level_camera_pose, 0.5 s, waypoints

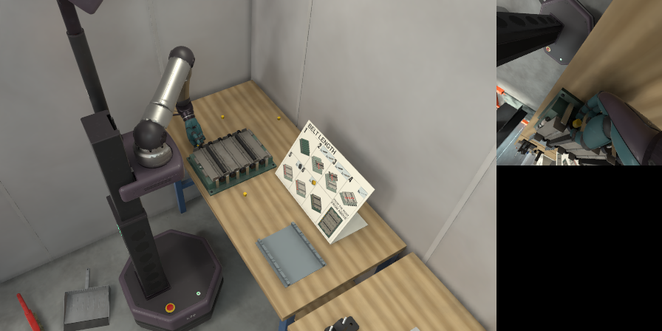R -220 1432 1371, 49 1 -87, -1 100 1, 10, tips 15 30 124, 15 65 125, 6 43 72, -10 40 65, -21 39 60. Base. Camera 1488, 0 75 66, 100 -1 0
R445858593549501413499600501010t500500500i500500500m500500500r500500500l500500500 B500500500

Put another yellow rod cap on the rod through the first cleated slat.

R443857596549502413499600502010m500500502r500500501l500500501
